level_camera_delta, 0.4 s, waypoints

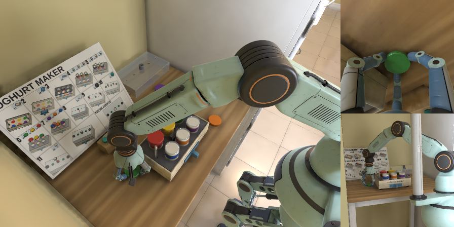R -107 693 303, -1 100 0, -96 -1 27, 51, tips 0 -33 146, 29 16 146, -29 17 146. Base. Camera 1527, 3 78 63, 100 -4 0

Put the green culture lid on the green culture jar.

R501472500500500500485t500509497i488494496m512492496 B500500500
